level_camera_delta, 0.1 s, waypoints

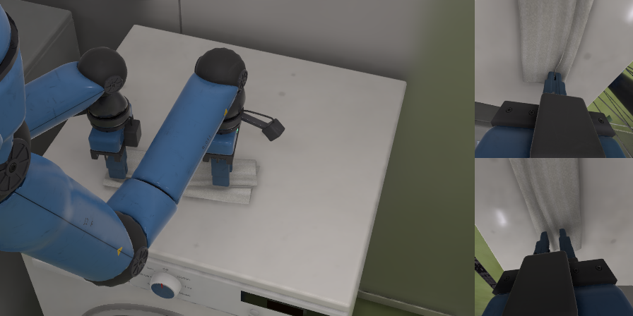R -19 936 831, 0 100 0, 14 0 99, 23. L -202 949 848, -1 100 0, -14 0 -99, 2. Camera 1820, 0 73 68, 100 -1 0

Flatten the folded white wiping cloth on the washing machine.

R495500501501500500500 L501500499501500500503
